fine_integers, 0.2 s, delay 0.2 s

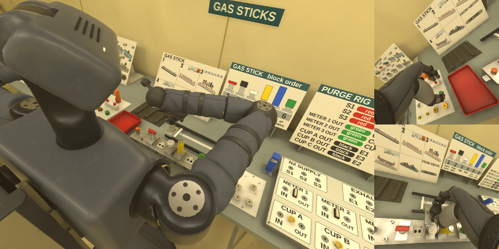R 432 39 1018, 10 24 -97, 94 -35 1, 23, tips 15 29 124, 24 67 125, 5 68 125, -10 42 56, -22 42 51. L 401 391 1034, 0 0 -100, -100 0 0, 43, tips 15 -18 125, 23 -76 126, 6 -75 125, -10 -40 66, -21 -39 59. Base. Camera -71 -277 1520, 68 32 -66, 49 -87 8
43154,3946,101845,-24540,-16987,-3340,2332,1480,2912,12402,2357,6652,12537,530,6836,12518,-1038,4210,5637,-2201,4220,5085,40057,39054,103357,22253,-22143,-26,4275,1499,-1770,12463,2334,-7558,12584,606,-7531,12524,-981,-4026,6599,-2102,-3936,5920,0,0,0

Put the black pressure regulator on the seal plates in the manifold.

39692,6674,98012,-23837,-17822,-3151,857,1819,5565,11414,2171,5277,12122,526,5355,11917,-1059,4230,5629,-2163,4221,5068,40041,39055,103393,22256,-22142,-25,4271,1434,-1830,12474,2337,-7546,12584,604,-7530,12528,-983,-4025,6597,-2074,-3933,5925,-1,0,6
